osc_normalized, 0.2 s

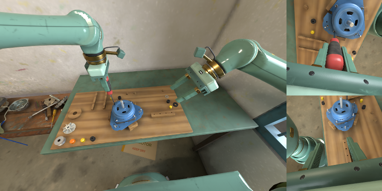R 401 -167 247, -1 71 -71, 100 1 -1, 58. L 489 116 233, 1 0 -100, -100 -1 -1, 29. Base. Camera 161 -9 526, 65 -7 -75, -11 -99 0

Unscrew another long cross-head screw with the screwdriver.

[0.000, 0.000, 0.000, 0.000, 0.000, 0.000, -0.06, 0.000, 0.000, 0.000, -0.007, 0.004, 0.661, 1.00, 0.000, 0.000, 0.000]
